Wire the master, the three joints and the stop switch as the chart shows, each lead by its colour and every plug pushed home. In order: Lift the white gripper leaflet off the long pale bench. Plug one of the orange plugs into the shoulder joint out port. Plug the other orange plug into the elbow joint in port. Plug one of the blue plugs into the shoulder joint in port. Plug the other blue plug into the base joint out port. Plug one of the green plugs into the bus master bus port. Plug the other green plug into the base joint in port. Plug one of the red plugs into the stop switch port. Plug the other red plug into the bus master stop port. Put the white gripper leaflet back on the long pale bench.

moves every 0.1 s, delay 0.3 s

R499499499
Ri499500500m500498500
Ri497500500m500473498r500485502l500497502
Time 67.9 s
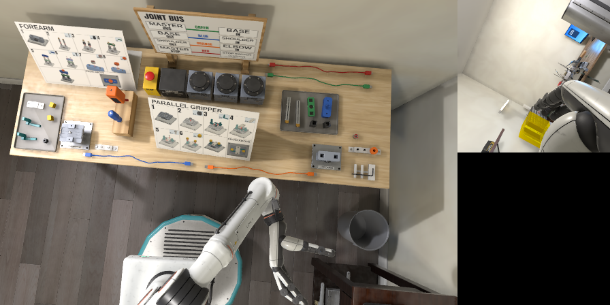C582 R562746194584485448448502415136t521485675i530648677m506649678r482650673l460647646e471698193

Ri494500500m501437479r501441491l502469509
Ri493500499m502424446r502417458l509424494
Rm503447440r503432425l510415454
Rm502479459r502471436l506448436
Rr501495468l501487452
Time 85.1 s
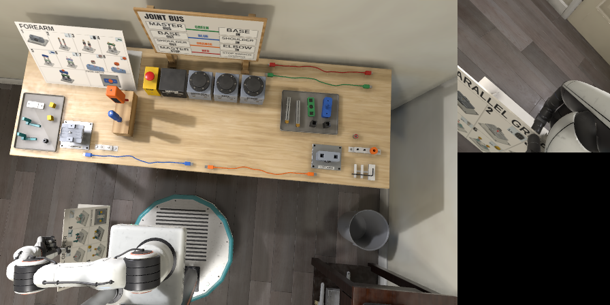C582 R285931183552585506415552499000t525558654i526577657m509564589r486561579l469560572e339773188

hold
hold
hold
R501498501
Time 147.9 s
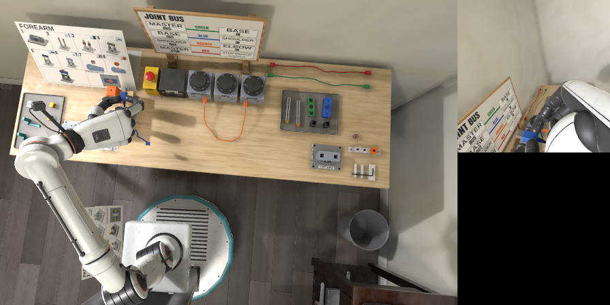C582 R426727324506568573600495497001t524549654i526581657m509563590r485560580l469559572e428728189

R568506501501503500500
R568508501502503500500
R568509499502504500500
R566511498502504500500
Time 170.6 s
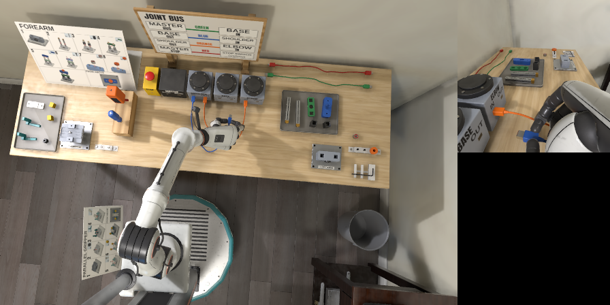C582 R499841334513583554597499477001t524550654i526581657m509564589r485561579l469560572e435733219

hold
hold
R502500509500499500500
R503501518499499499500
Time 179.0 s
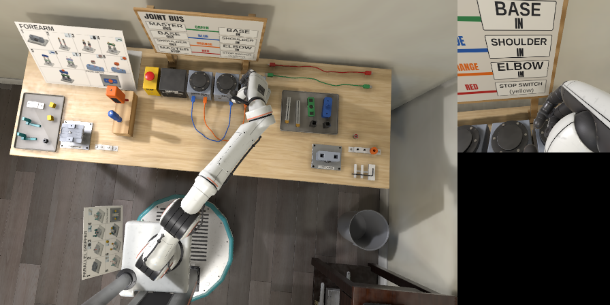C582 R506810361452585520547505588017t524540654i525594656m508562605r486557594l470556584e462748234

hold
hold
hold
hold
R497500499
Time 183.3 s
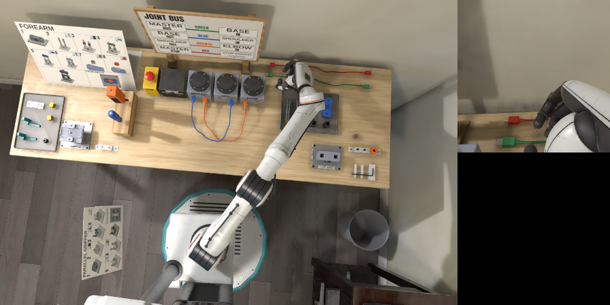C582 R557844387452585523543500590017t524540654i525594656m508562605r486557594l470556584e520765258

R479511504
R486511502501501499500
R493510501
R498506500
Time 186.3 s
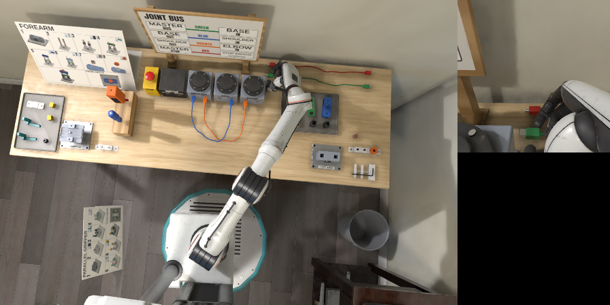C582 R545853388451585520539500592017t524540655i524594657m508561605r486557594l470556584e517765260

R499500499500485501500
R499500499500491501500
R499499499500497501500t500503500i500497500
Rt500505500i501495500
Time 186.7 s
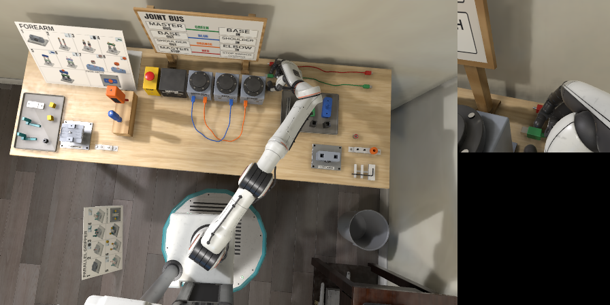C582 R545853387448585506512500599016t524540655i524593657m508561605r486557594l470556584e522777265

hold
R499499499500500500500i501495500
Rt500502500i500495500
Ri500495500
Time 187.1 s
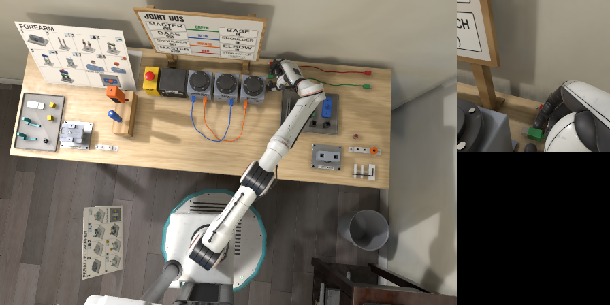C582 R545853387447585503507500600011t525543655i525590657m508561605r486557594l470556584e524782267

Rt499503500i500495500
Rt500504500i501495500
Ri501494500
Rt500499499i500499499
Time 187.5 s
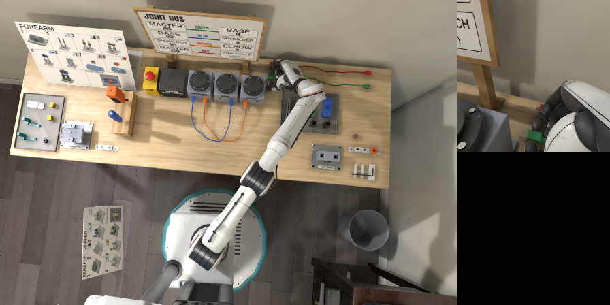C582 R545853387447585503507500600006t525546655i525585657m508561605r486557594l470556584e524782267

Rt501507496i501492495m500500498r500500498l500500499
Rt502516492i503485491m501500495r500500496l500500496
Rt501514494i502487493r500500496l501500496
Rt501510497i501490496m500500495r500500496l501501496
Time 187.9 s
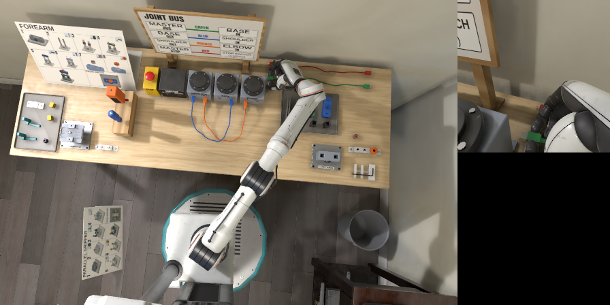C582 R545853387447585503507500600003t524547655i526582657m508561605r486557594l470556584e524782267

Rm500500496r500500496l501501496
Rt501510496m500500496r500500496
Ri502490495m500500496r500501496l500501497
Rt501508497i502493496
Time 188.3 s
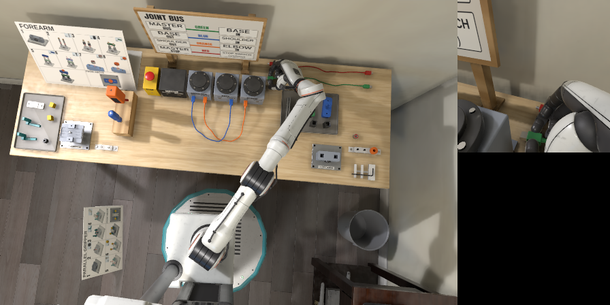C582 R545853387447585503507500600001t525549654i526581657m509562599r486557589l470556579e524782267

Rt500503499i500497499m500500501r500500501l500500501
Rt500499500i499500500m500500503
Rt500498500i499501500
R500499499t500498500i500502500r500500501
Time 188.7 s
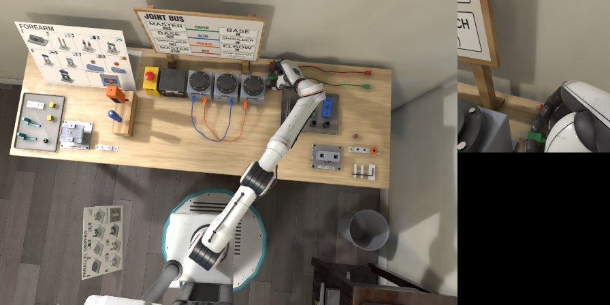C582 R545853387447585503507500600001t525549654i526581657m509562594r486558584l470557576e524782267

Rt500498500i500502500
Rt500495500i499507499m500500502r500500502l501499501
Rt500492500i499512499m500500503r500500503l501499503
Rt500494500i499510499m500499504r499501504l501498504
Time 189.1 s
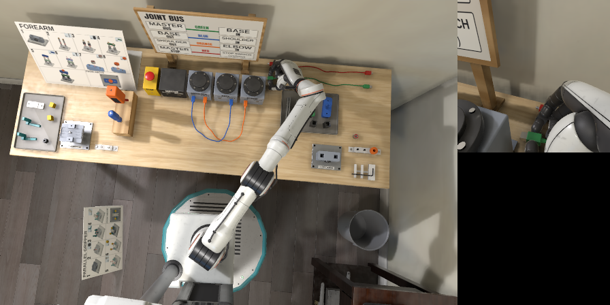C582 R545853387447585503507500600004t524546655i525583657m509562597r487557587l470557578e524782267

Rt500497500i500504500m500500505r499500503l500500502
Rm500501505r499500503l500500503
Rr500500503
Rt500501500l500500503
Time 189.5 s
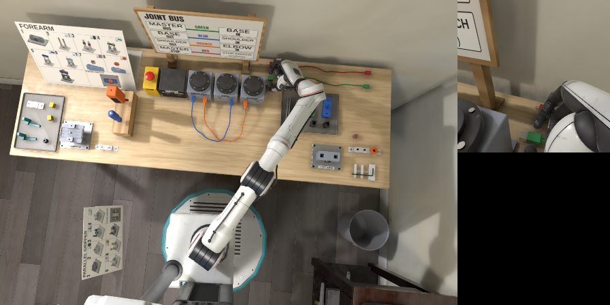C582 R545853387447585503507500600016t524540654i524594656m509561600r486557590l470555581e524783267

R502499498i499499500
R504498497t500503500i500497500
Rt500504500i500495500
R501499499t500504500
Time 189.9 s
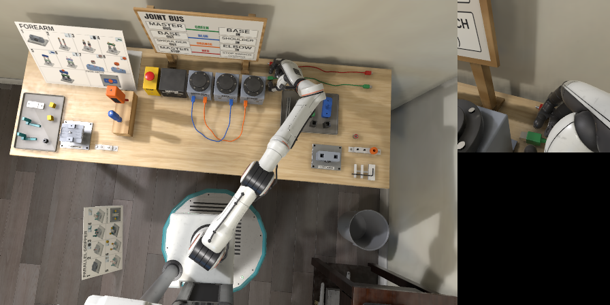C582 R545853387447585503507500600017t524539654i525594656m509562605r486557593l470555584e524783267

Ri500495500
Rt500502500i501495500
Rt500502500i501495500
Rt500503500i501495500
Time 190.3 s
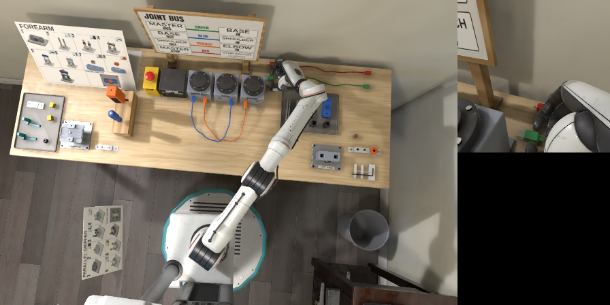C582 R546853387447585503507500600011t524544655i525589656m509562605r486557594l469556585e525783267

Rt500503500i500495500
Rt500504500i500495500
Rt500499500i500499500
Rt501507497i502493496m500500498r500500498l501500498
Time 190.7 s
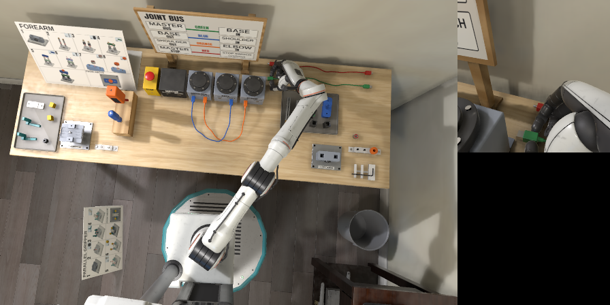C582 R546853387447585503507500600005t524546655i526583657m509562605r486557594l469556585e525783267

Rt502516492i503485491m500499495r500500496l501500496
Rt503523488i504479487r500500496
Ri504480488m500500495r500500496l501501496
Rt502523489i504478487m500500495r500500496l501501496
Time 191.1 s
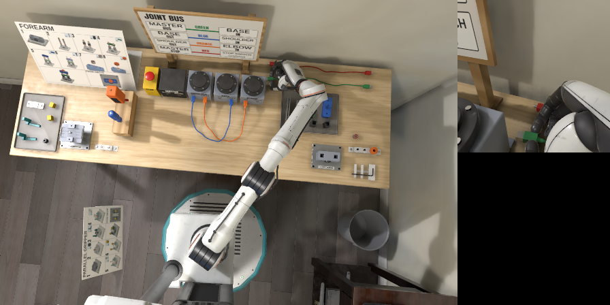C582 R546853387447585503507500600002t525548654i526581656m509562604r486557593l470556584e525783267

Rr500500496
Rt503523489m500500496r500501496l500501497
Rt503522489m500500496r500501496l500501497
hold
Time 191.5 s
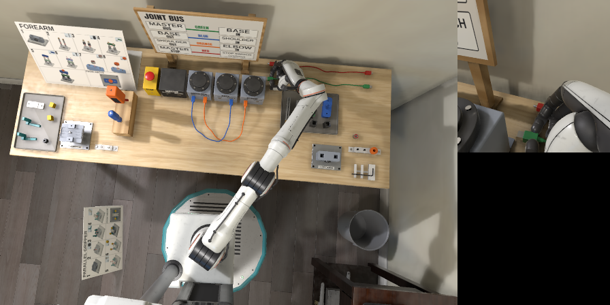C582 R546853387447585503507500600001t524549654i527580656m509562597r486557587l470557578e525783267

R499498499m500501496r499501497l500501497
R500494499500501500500
R502488499499503499500m500502498r499502498l500501498
R505481499498506499500
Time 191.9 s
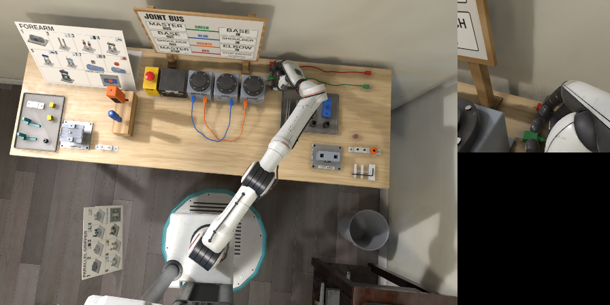C582 R546853387447585503507500600000t524549654i527580657m509562592r486558583l470558575e525783267

R506477500497507499500
R507474499496508499500m500500499r500502498
R508471500496509499500
R510464500497512499500
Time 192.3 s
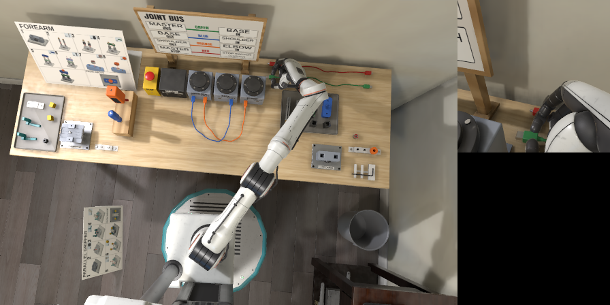C582 R548848387448585505513502599001t524549654i527580657m509564590r486560581l469559573e524780265

R511459499497514499500
R512453499497516499500
R514448499498519498500
R515444499500521498500
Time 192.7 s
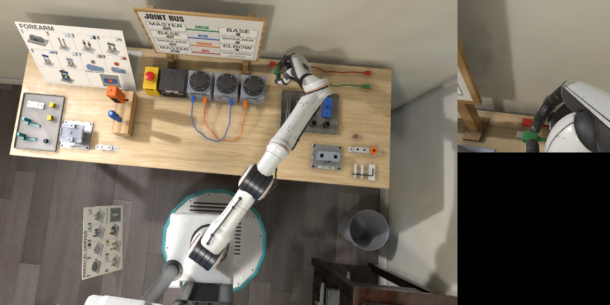C582 R552834387449586509529508595001t524549654i527580657m509564589r486561579l469559572e522774263

R514442499501521499500
R513442499502521500500
R512444499503520499500
R510447499505519499500
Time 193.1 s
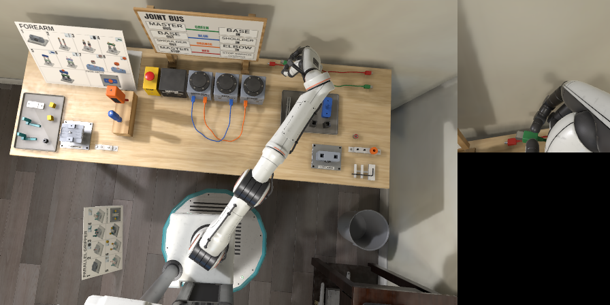C582 R558815388453586519552509585001t524549654i527580657m509564589r486561579l469559572e517763258

R508451499506518500500
R506454498506516501500
R504456498506515501500
R502458498507514501500
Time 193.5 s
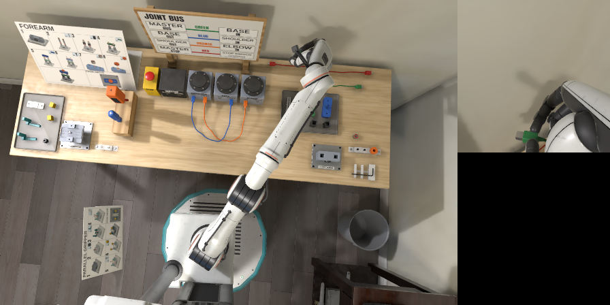C582 R565788389463584539578506562001t524549654i527580657m509564589r486561579l469559572e513756253

R500459498508513501500
R498462497507512501500
R496466497506510501500t504522489
R494468497505509500500
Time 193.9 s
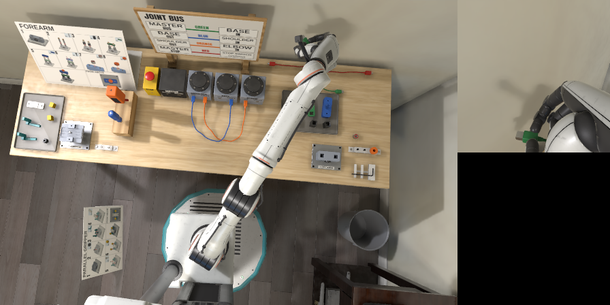C582 R568769389471578555590503543001t524549654i527580657m509564589r486561579l469559572e508751250

R492469496505509500500
R491468495504508501500
R490470495503508501500
R490472495502508500500
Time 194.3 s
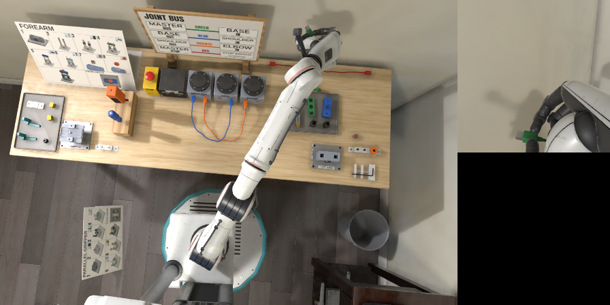C582 R567754389480572566596501529001t525549654i527580657m509564589r486561579l469559572e504747247

R488472493502508500500
R486474487502509501500
R484475481502510501500
R483479476501511501500
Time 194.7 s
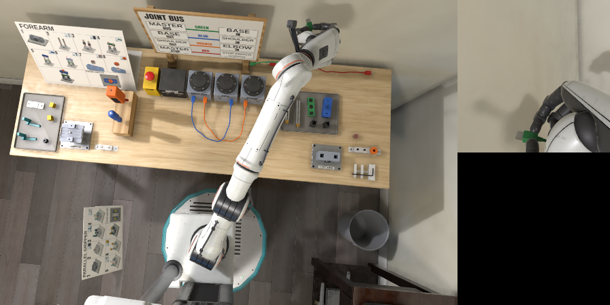C582 R563741387487569572599501517001t525549654i528580657m509564589r486561579l469559572e500746247

R483483474499510501500
R483487472499510501500
R482490470499510501500
R478494464498510500500
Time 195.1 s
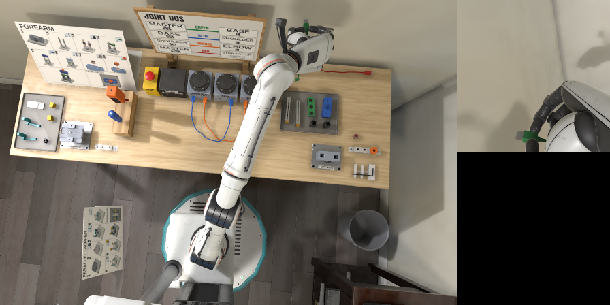C582 R557731379498566575600502501001t525549654i528580657m509564589r486561579l469559572e494741242

R475500458498509500500
R472506455498507500500
R472511455498506500500
R473513457499504500500
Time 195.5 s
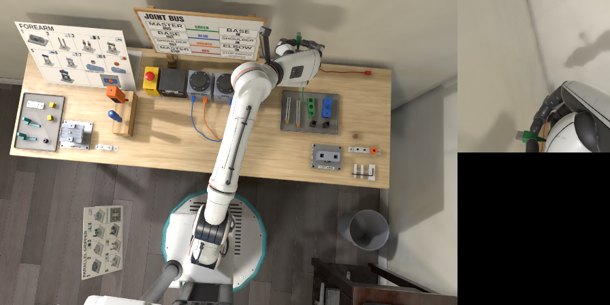C582 R549728365509566574599503486001t525549654i528580657m509564589r486561579l469559572e487735231

R475514459500503500500
R476515461500502500500
R477516465499502500500
R478517471499501500500t505522489i503478486
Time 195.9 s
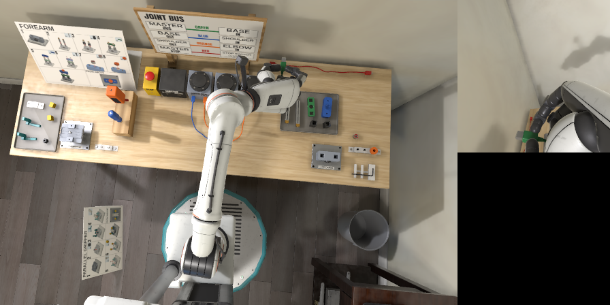C582 R538732346516565574597502478001t525549654i528580657m509564589r486561579l469559572e479729209

R480518477
R483518482
R486515485499499501500
R489514488
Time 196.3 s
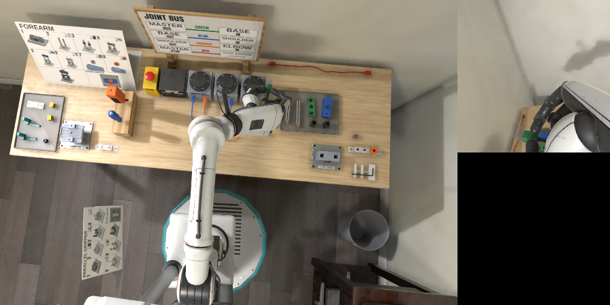C582 R528738332519563575597501475002t525549654i527580656m509564589r486561579l469559572e477728191

R493512492499499500500
R496511496
R498510498
R496512499498499501500
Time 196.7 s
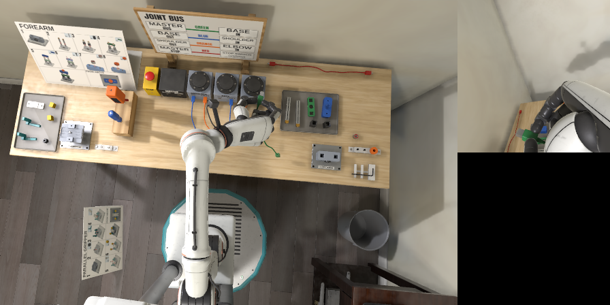C582 R522744326518563575597501476002t527549655i526580656m509564589r486561579l469559572e477730182

R492515500497499501500
R490517501497500501500
R489517502497500501500
R487519502497500501500
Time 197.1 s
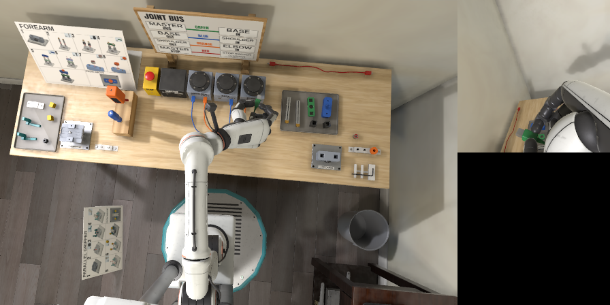C582 R521749325517564575597501477002t527549655i526580656m509564589r486561579l469559572e478730180

R484520502497500501500
R478525503496499501500
R471531504495499502500
R466534504495499502500
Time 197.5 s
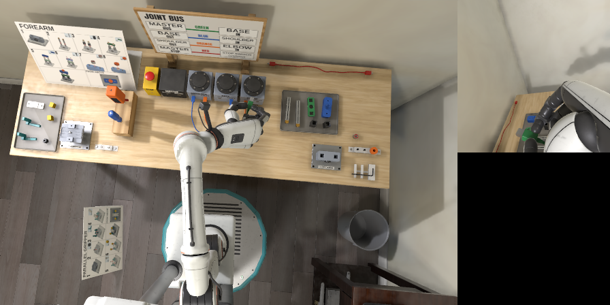C582 R515758326517568571597501476002t527549655i526580656m509564589r486561579l469559572e479730182

R465534504494499502500
R462536505494499502500t501523488i504479487
R461537505494499501500
R457540505494499501500
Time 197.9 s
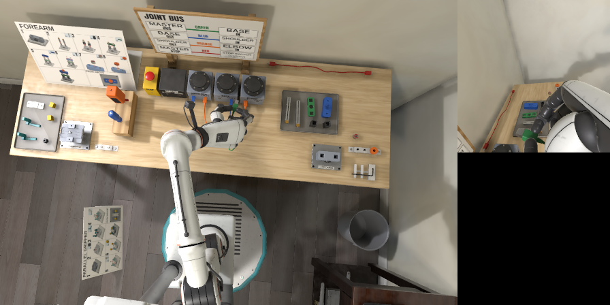C582 R501772327515573567597501477002t527549655i526580656m509564589r486561579l469559572e480729186

R453543505494499502500
R452545506494499501500
R453546506494499500500
R456546508495499500500
